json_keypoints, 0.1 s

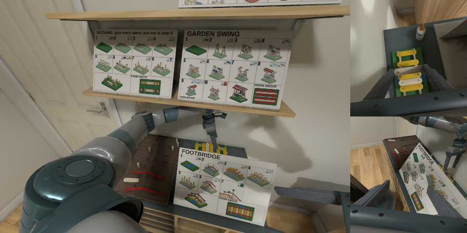R 393 -61 344, -1 71 -71, 100 1 0, 113. L 708 238 136, 17 -33 -93, -88 -48 1, 89. Base. Head 42 36. Camera 121 59 742, 60 54 -59, 67 -74 0
{"right": {"points": [393.9, -145.5, 428.5, 326.7, -61.2, 343.8, 459.2, -60.2, 343.3]}, "left": {"points": [688.0, 277.8, 247.7, 660.6, 212.1, 136.9, 755.6, 264.6, 135.5]}, "base": [0.0, 0.0, 0.000], "head": [0.732, 0.629]}

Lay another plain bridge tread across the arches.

{"right": {"points": [393.9, -145.7, 428.6, 326.6, -61.5, 343.9, 459.1, -60.5, 343.4]}, "left": {"points": [712.8, 230.2, 235.8, 679.2, 181.3, 119.3, 770.1, 231.7, 118.3]}, "base": [0.1, -0.1, 0.000]}
